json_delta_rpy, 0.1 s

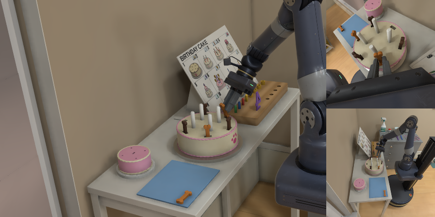R 412 -61 963, 33 56 -76, 86 -51 0, 13. Base. Camera -323 1450 1740, 50 -76 -41, -85 -51 -11

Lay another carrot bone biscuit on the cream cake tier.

{"arm": {"position": {"x": 0.6, "y": 0.2, "z": -0.9}}}
